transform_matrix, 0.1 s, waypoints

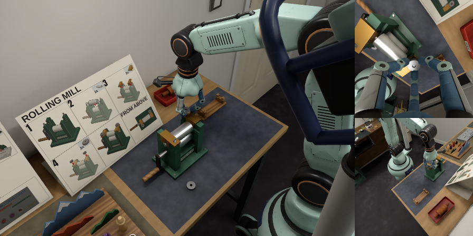R 402 -19 179, 1 0 -100, 15 -99 0, 23, tips 0 -20 146, 18 9 146, -16 11 146. Base. Camera 47 519 820, 40 -56 -73, -81 -59 0
matrix: 0.989 0.150 0.006 0.402 0.150 -0.989 0.001 -0.019 0.006 0.000 -1.000 0.179; gripper: 0.023; thumb: 0.000 -0.020 0.146; index: 0.018 0.009 0.146; middle: -0.016 0.011 0.146
base: 0.000 0.000 0.000

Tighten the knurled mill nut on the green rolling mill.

matrix: 0.982 0.189 0.008 0.402 0.189 -0.982 0.002 -0.020 0.008 0.000 -1.000 0.179; gripper: 0.009; thumb: 0.000 -0.002 0.137; index: -0.007 -0.002 0.132; middle: 0.003 -0.006 0.132
